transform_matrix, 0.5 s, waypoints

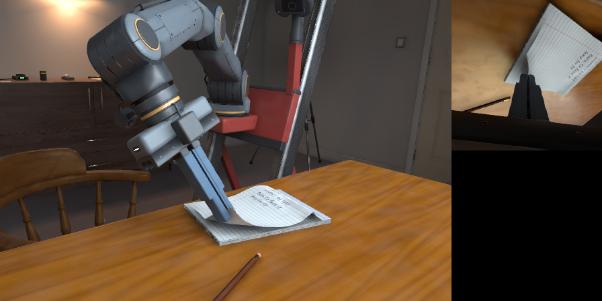R 609 603 37, -40 33 -85, -92 -15 37, 2. Camera 950 1007 264, -63 -74 -24, -77 64 3
matrix: 0.001 -0.917 -0.399 0.609 -0.931 -0.147 0.334 0.603 -0.364 0.371 -0.854 0.037; gripper: 0.002

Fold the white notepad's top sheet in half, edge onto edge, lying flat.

matrix: -0.002 -0.932 -0.362 0.605 -0.940 -0.121 0.319 0.604 -0.341 0.341 -0.876 0.050; gripper: 0.000
